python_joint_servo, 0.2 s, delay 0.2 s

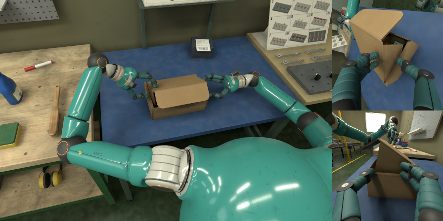R joints 72 37 -39 78 141 -64 0, 507 55 946, -26 96 -1, 96 26 14, 57, tips 0 -38 145, 12 36 147, -12 36 147. L joints 36 73 16 104 117 -91 -26, 452 310 983, 14 -72 -68, -50 54 -68, 40, tips 0 29 146, 12 -28 147, -12 -28 147. Torso joints 400. Base. Camera -160 256 1608, 63 -2 -78, 0 -100 3
right.servo_j([1.254, 0.654, -0.683, 1.367, 2.463, -1.111, 0.006])
right.gripper.move(0.057)
right.move_thumb(0.000, -0.038, 0.145)
right.move_index(0.012, 0.036, 0.147)
right.move_middle(-0.012, 0.036, 0.147)
left.servo_j([0.630, 1.282, 0.284, 1.807, 2.035, -1.586, -0.453])
left.gripper.move(0.040)
left.move_thumb(0.000, 0.029, 0.146)
left.move_index(0.012, -0.028, 0.147)
left.move_middle(-0.012, -0.028, 0.147)
torso.move(0.400)
base.move(0.000, 0.000, 0.000)

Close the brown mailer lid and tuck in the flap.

right.servo_j([1.249, 0.658, -0.698, 1.360, 2.446, -1.109, 0.013])
right.gripper.move(0.042)
right.move_thumb(0.000, -0.037, 0.146)
right.move_middle(-0.012, 0.027, 0.145)
left.servo_j([0.683, 1.340, 0.224, 1.853, 1.964, -1.618, -0.494])
left.gripper.move(0.037)
left.move_index(0.012, -0.023, 0.146)
